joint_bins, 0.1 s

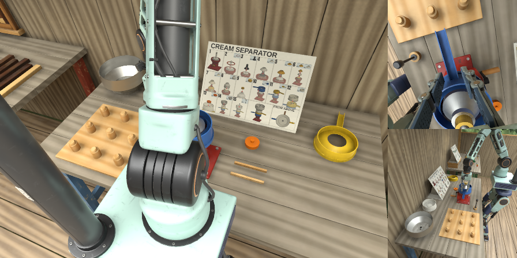R joints -8 30 27 122 -24 34 -37, 374 212 191, 0 0 -100, 100 -1 0, 40. Torso joints 408. Base. Camera -175 -155 815, 61 30 -73, 37 -92 -7

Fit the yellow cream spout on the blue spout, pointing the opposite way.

139 118 133 127 138 137 120 74 128 128 128 128
